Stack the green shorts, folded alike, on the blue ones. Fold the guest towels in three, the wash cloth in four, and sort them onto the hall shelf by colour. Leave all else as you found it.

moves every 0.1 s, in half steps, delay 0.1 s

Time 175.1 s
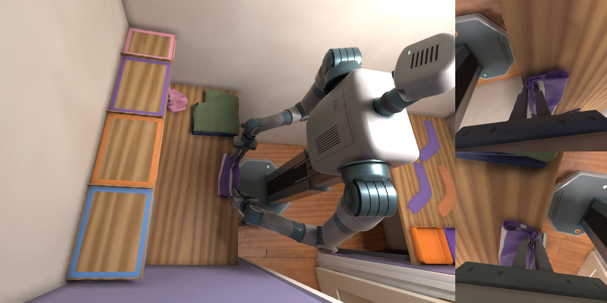C568 R563801345486591461599514498016e650745405 L562801302489583554401485503016e649740239

R489502502 L489502500
R489502502500500500493 L488502498500500500493
R490502503502500501493 L490502499498500499493
R490502503502502501494 L491502497498500499493
R493504502502502501494
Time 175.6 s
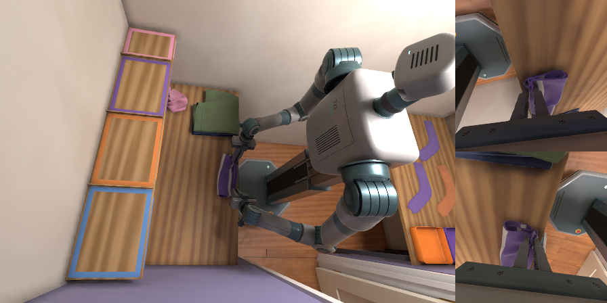C568 R561801345486591460599514498012e648745405 L560801302490583555401486503013e647741239

R497504503500500500494
L498504499
hold
hold
R495482502503502503500 L496482499499498504500
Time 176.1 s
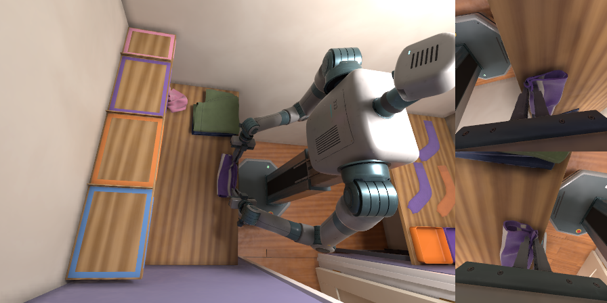C568 R560801345486591460599514498012e647745405 L559801302490583555401486503013e646741239

R488458504504502508500 L489458500499498508500
R477426505502502511500 L480426502500498513500
R468406508503500516500 L471406503500500517494
R459396507502500520500 L463396502500500519495
R453400507502500520500e463506504 L456400504500500519500
